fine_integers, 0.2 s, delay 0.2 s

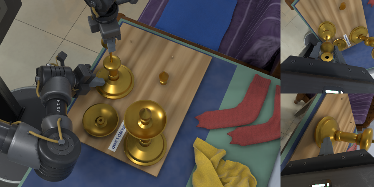R 400 72 829, 51 51 -70, 50 49 72, 0. L 437 102 1041, 0 0 -100, 57 -82 0, 42. Camera 710 -479 1983, -13 42 -90, 96 28 -1
39988,7202,82887,10214,24410,10374,0,43739,10168,104101,-29937,-9440,57,4154

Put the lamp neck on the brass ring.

40008,7210,82381,10242,24509,10248,0,43776,10584,103698,-29949,-9435,73,3155
